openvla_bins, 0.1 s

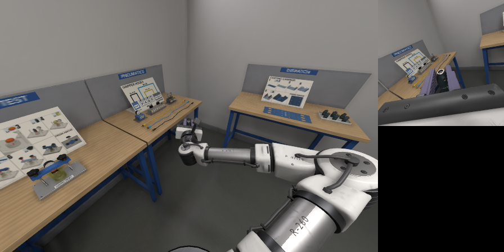R -2 -21 634, -1 -53 85, 99 12 9, 24. Base. Head 0 34. Camera 623, 0 -82 -57

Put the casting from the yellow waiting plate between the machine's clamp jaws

128 128 128 128 128 128 1 128 127 127 128 128
